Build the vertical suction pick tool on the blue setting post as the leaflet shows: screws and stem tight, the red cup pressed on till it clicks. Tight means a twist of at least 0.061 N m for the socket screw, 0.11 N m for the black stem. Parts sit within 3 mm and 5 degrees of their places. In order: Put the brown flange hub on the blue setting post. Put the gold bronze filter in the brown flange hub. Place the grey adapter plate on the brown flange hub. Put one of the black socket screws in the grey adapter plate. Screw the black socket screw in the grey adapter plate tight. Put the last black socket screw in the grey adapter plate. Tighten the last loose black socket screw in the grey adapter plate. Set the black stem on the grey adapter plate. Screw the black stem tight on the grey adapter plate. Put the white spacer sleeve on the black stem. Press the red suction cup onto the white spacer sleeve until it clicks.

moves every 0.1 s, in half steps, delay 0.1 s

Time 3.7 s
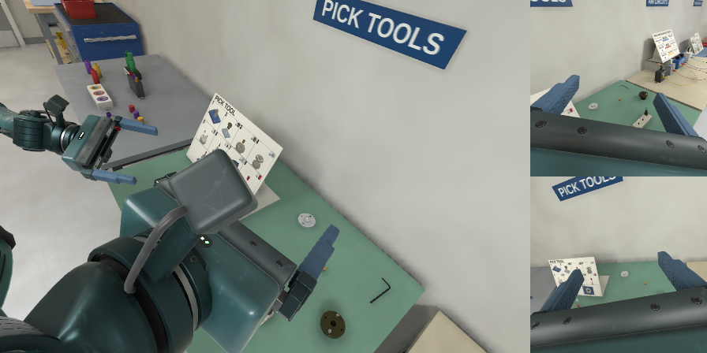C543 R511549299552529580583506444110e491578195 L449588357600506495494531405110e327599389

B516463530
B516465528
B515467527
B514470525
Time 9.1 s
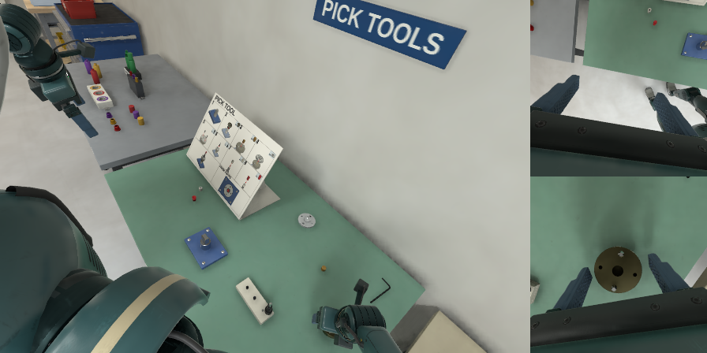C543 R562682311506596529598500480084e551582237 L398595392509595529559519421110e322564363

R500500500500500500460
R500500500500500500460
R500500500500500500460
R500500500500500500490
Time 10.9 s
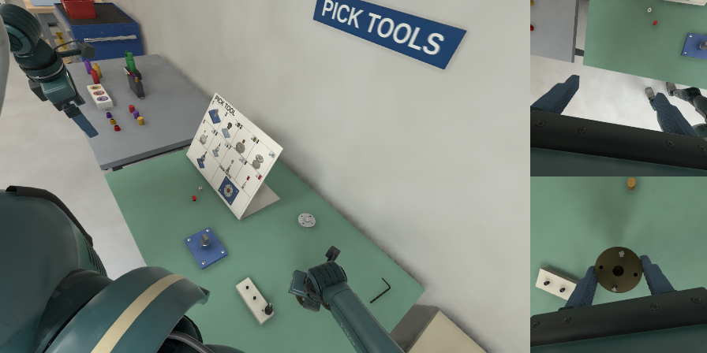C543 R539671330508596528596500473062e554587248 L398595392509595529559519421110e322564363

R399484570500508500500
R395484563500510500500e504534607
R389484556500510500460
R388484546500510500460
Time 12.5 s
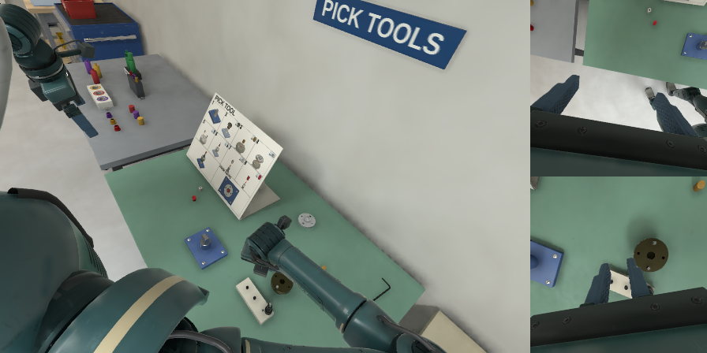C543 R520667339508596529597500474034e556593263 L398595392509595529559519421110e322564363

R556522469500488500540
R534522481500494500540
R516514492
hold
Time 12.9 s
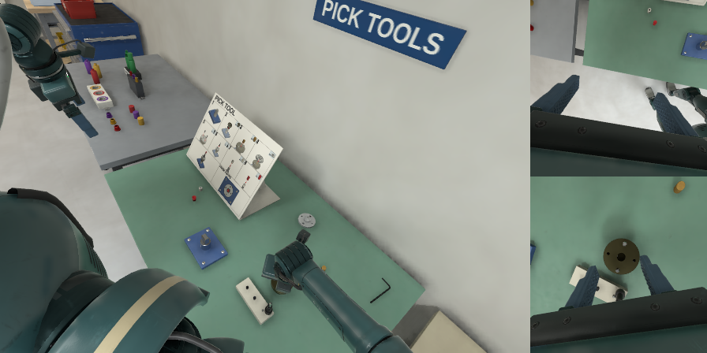C543 R529671334506596529598500480070e555591254 L398595392509595529559519421110e322564363

hold
hold
R501512504499498498500
R502526508
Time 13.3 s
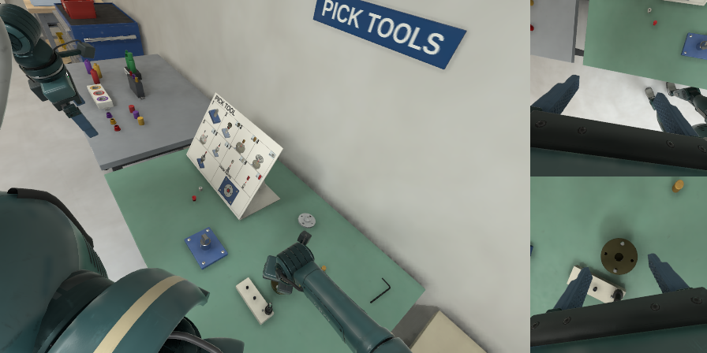C543 R529672334506596529598500480083e555591255 L397595392509595529559519421110e322564363

R503540512
R503544512
R501538510
R502526508
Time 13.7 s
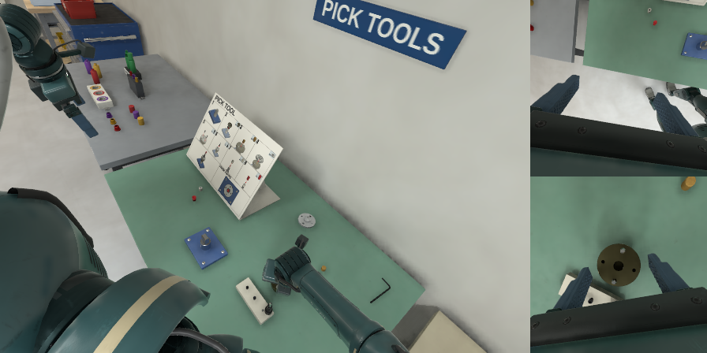C543 R529680336506596529598500481083e555595259 L398595392509595529559519421110e322564363

R501516504
hold
hold
R500498500500500500460
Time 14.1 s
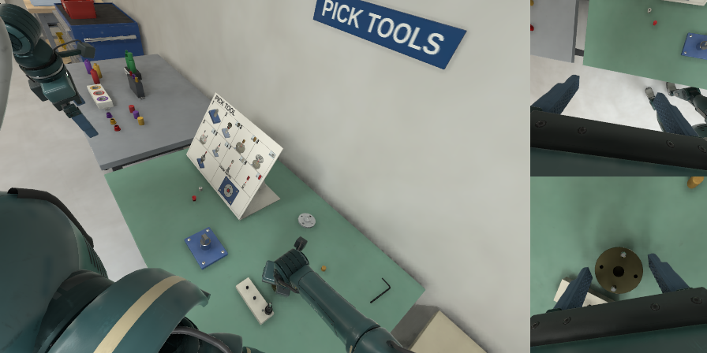C543 R529682337506596529598500481083e555596260 L398595392509595529559519421110e322564363

R500498500500500500460
R501500502500500500460
R501500502500500500460
R500500500500500500460
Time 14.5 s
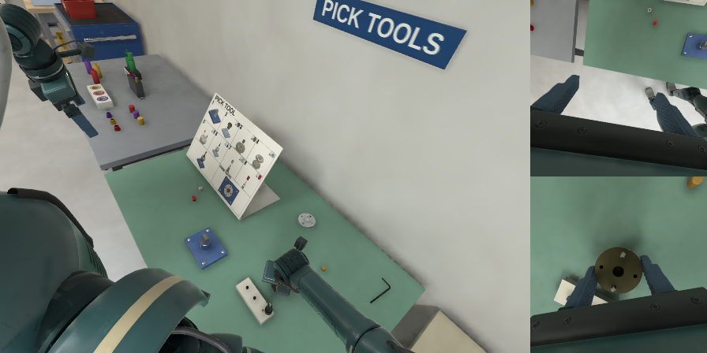C543 R529682337506596529598500481063e555596260 L398595392509595529559519421110e322564363

R500500500500500500490
R500500500500500500490
R500500500500500500490
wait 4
R500478500
R492456500e503478495
R457450511500504500500e503490518
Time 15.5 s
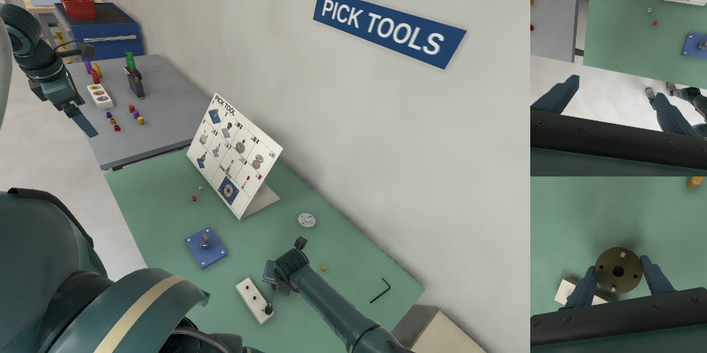C543 R529679337506596529598499480062e555594260 L398595392509595529559519421110e322564363

R420458519500508500500
R395466526498510501500
R390472529498510501500
R382474531500512500500
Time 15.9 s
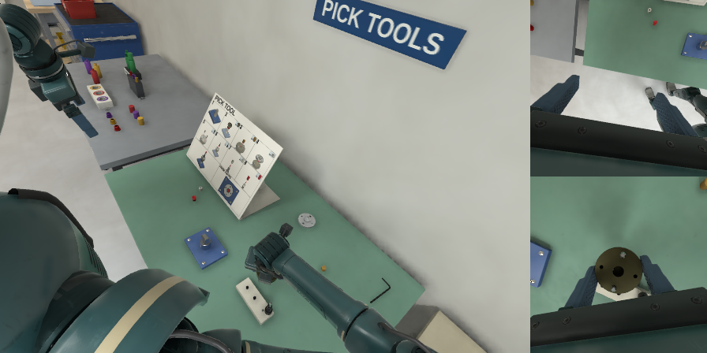C543 R512671341507596528597500475062e554598273 L398595392509595529559519421110e322564363

R382474529500512500500e467534616
R382474529500510500500e452532622
R384474529500510500500e441528621
R393476526500510500500
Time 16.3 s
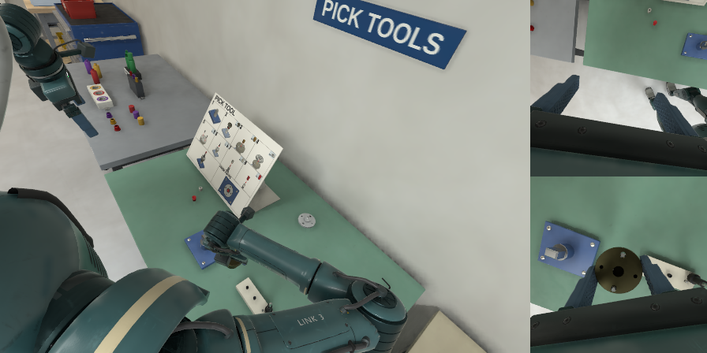C543 R487665348510596527594499467062e545606299 L398595392509595529559519421110e322564363

R403478524500510500500
R422482519500508500500
R448488514
R473494507
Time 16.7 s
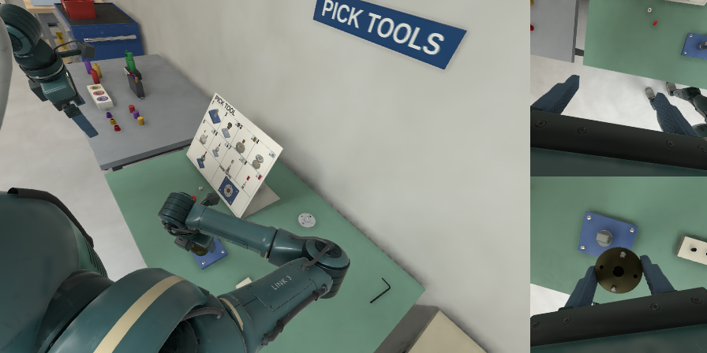C543 R468661352512596526592499461062e532609315 L397595392509595529559519421110e322564363

hold
hold
hold
R507502519500502500500
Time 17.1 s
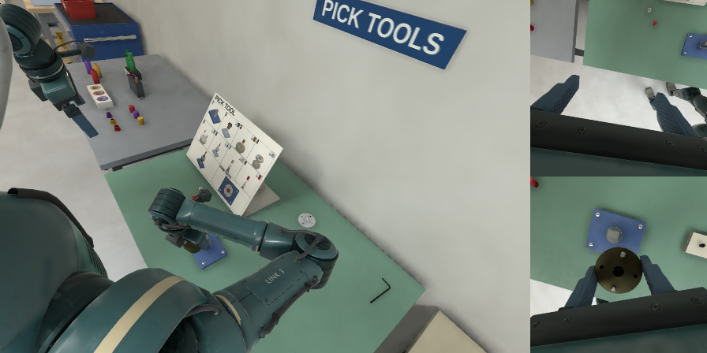C543 R466661353512596526592499461062e531610315 L398595392509595529559519421110e322564363

R514504538502502499500
R520504553
R521506555
R515510540502502499500
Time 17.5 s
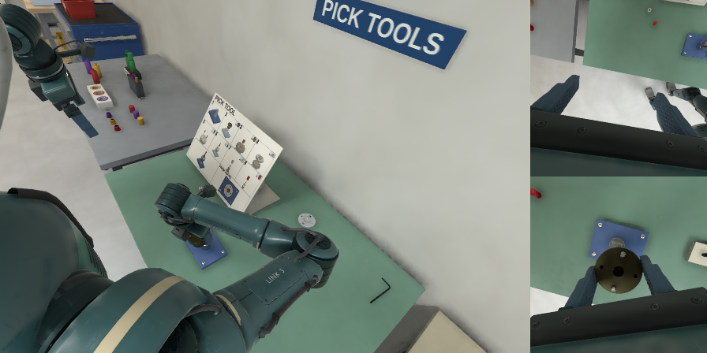C543 R469662361513596527592499460062e531609316 L398595392509595529559519421110e322564363

R508514521
R504516507
R501516504
R500520500
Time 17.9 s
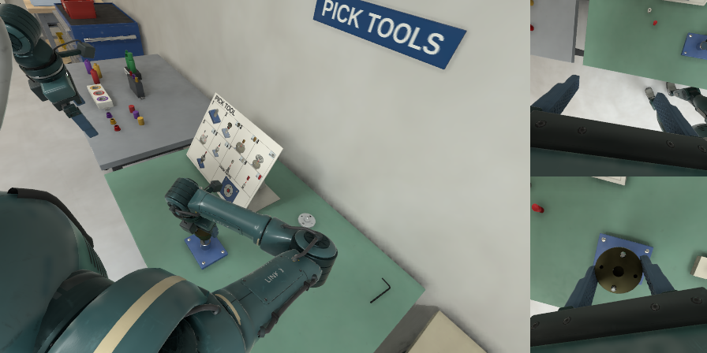C543 R471665365513595527591499459062e531610316 L398595392509595529559519421110e322564363

R499524498
R500528500
R500526500
R500516500
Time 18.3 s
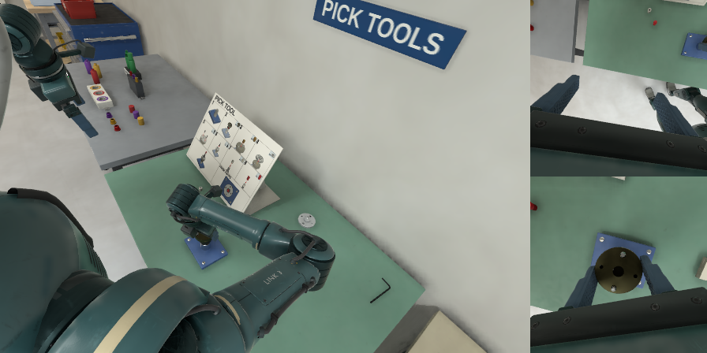C543 R471671365513595527591499459062e530612315 L398595392509595529559519421110e322564363

hold
hold
hold
R500498500500500500516
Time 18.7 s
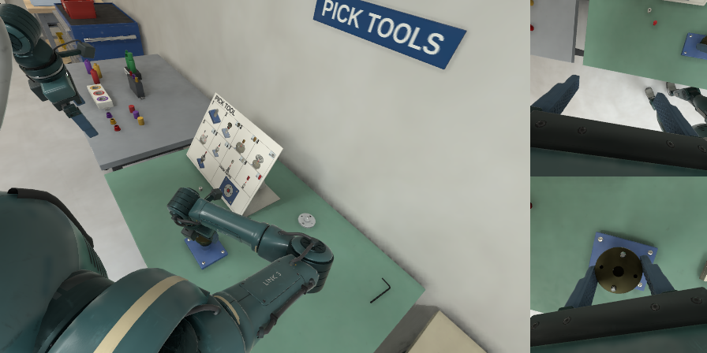C543 R471672365513595527591499459062e530613315 L398595392509595529559519421110e322564363

hold
R500500500
hold
R500488500
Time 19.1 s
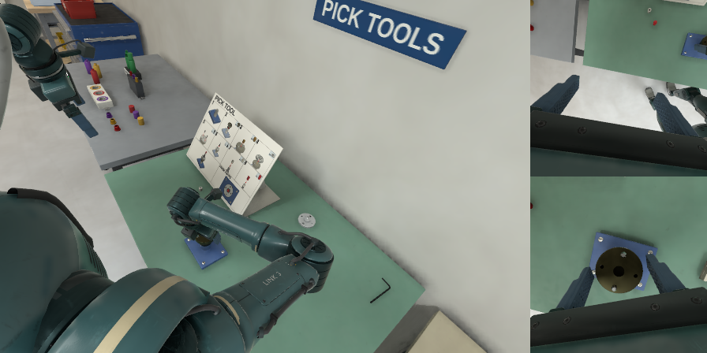C543 R471672365513595527591499459078e530613315 L398595392509595529559519421110e322564363

R500464500
R516444498e516468500
R545434492500504500500e537456482
R579448487500508500460
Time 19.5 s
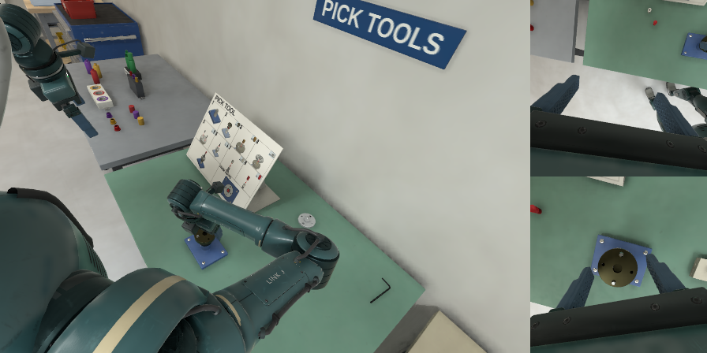C543 R475661365513595528591499458078e534607314 L397595392509595529559519421110e322564363

R607478482500510500460
R625504479502512499460
R627520479501512498500
R625526479501512498500
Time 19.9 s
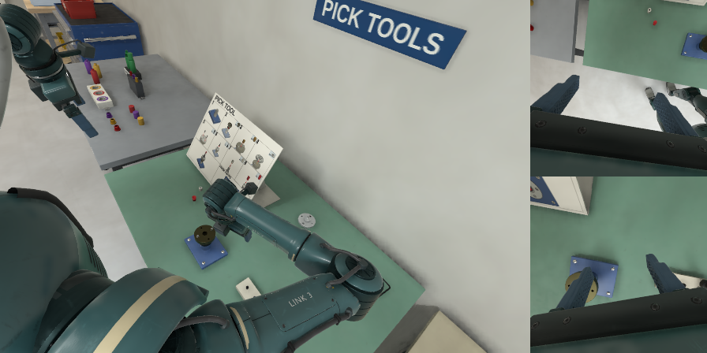C543 R500660361516595527587499451077e547602296 L398595392509595529559519421110e322564363

R623532482502512499460
R623534482502512499463e528482420
R627536479502512499500e520480428
R625534479502512499500e513484441
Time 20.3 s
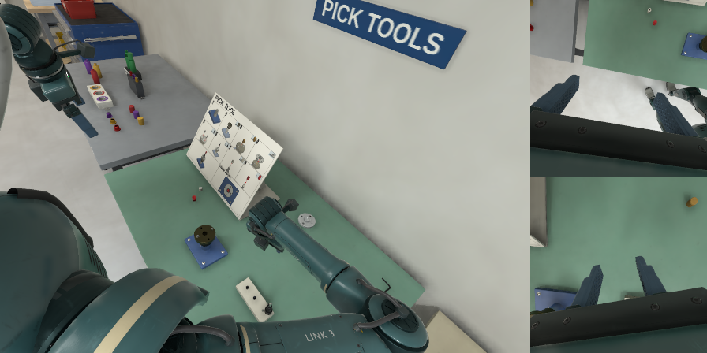C543 R527668357519595527583500444041e553599279 L398595392509595529559519421110e322564363

R625536479502514499500
R619534481502512499500
R613532482502510499500
R599528484501510498500
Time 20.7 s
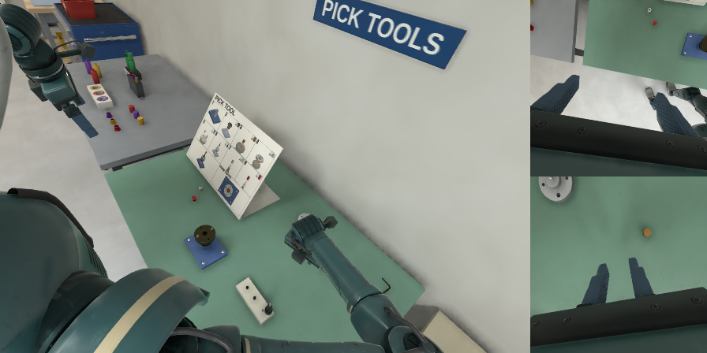C543 R549674353521594526578500437031e555597270 L398595392509595529559519421110e322564363

R572520489501508498500
R544512493
hold
hold
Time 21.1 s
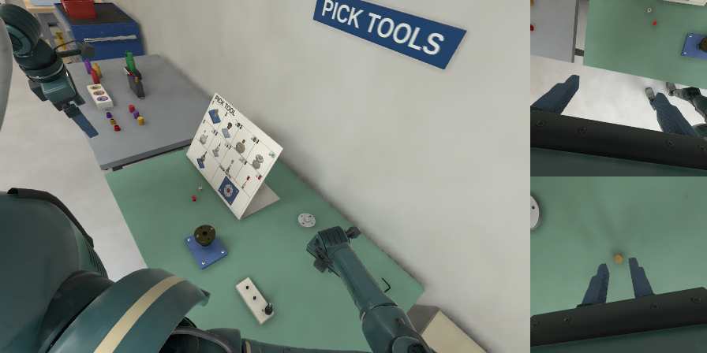C543 R563678351523594525575500434031e555597267 L398595392509595529559519421110e322564363

hold
hold
R504516507
R507532513
R509538512
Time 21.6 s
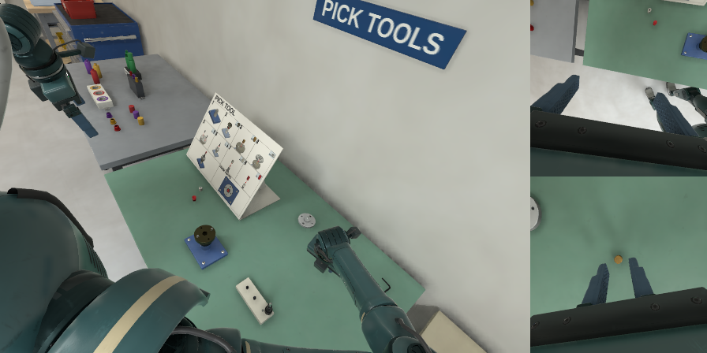C543 R563680352523594525575499434031e555599269 L397595392509595529559519421110e322564363

R509532510500502500500
R503518505
R501506502
hold
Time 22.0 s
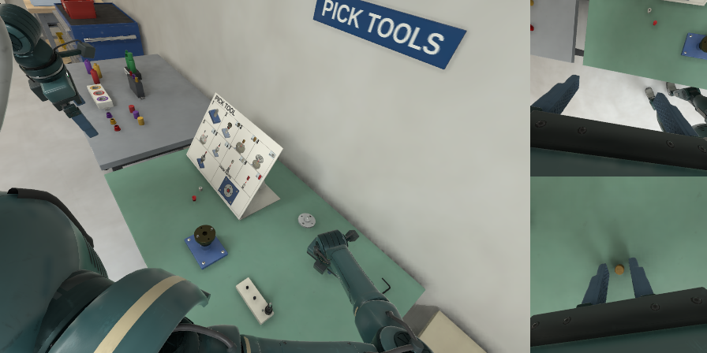C543 R565686353523594525575500433031e554601272 L398595392509595529559519421110e322564363

R500500500500500500469
hold
R500500500
hold
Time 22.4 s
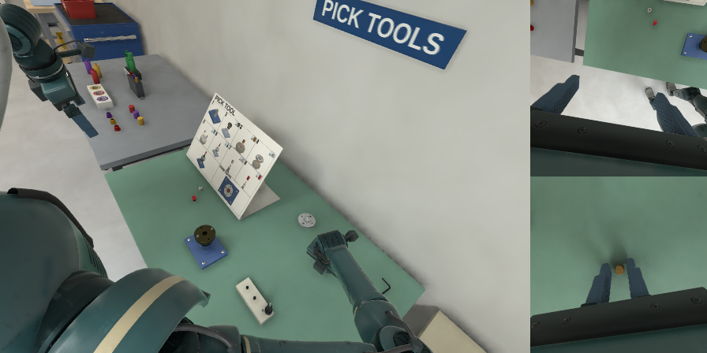C543 R565686353523594525575500434015e554601272 L398595392509595529559519421110e322564363

hold
hold
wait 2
R498476501
R490452501500498500500
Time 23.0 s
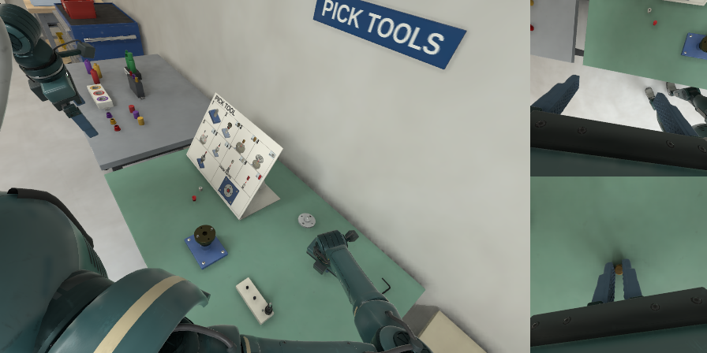C543 R565685353523594525575499434013e554601271 L398595392509595529559519421110e322564363

R453444504500494500500e506476490
R413448509500490500500e504482499
R387452511500488500500e501492512
R379456512498488501500e498498525
